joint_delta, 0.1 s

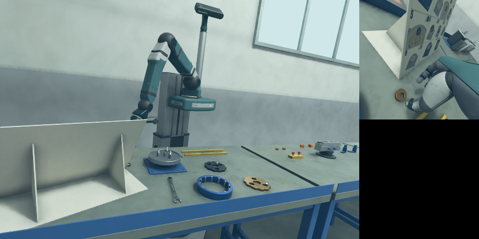R joints 75 51 114 -22 0, 214 -502 74, 0 0 -100, 27 -96 0, 26, tips 15 18 124, 15 76 125, 6 43 74. Torso joints 828. Base. Camera 1010 -874 404, -75 63 -18, 63 77 10

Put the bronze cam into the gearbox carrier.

R500510496492491501t500500500i500500500m500500500 B500500500
